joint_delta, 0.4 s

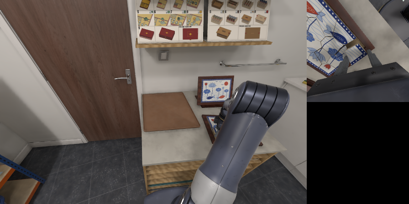R joints 40 40 82 0 58 83, 430 -310 881, 0 0 -100, -84 54 0, 57. Torso joints 455. Base. Camera 26 144 1492, 77 -7 -63, -10 -100 0

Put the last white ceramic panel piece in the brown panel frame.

R506507506497485492490 B500500500
